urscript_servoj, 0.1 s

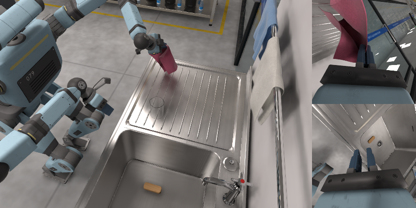R joints 99 39 -94 122 -120 78 23, 557 -119 1035, 60 11 -79, 74 -45 50, 17. L joints 123 32 -126 97 66 -97 67, 682 325 1103, 41 72 -55, -32 69 65, 2. Torso joints 216. Camera 944 -663 1831, -19 62 -76, 96 29 0
servoj([1.7296, 0.6780, -1.6382, 2.1377, -2.0940, 1.3581, 0.3994]) # right
rq_move(209) # right
servoj([2.1408, 0.5524, -2.1987, 1.7003, 1.1482, -1.6976, 1.1650]) # left
rq_move(250) # left
set_torso([0.216])

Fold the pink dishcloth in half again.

servoj([1.7286, 0.6776, -1.6390, 2.1376, -2.0958, 1.3578, 0.4001]) # right
servoj([2.1751, 0.5899, -2.2060, 1.7672, 1.1160, -1.6197, 0.9995]) # left
rq_move(255) # left
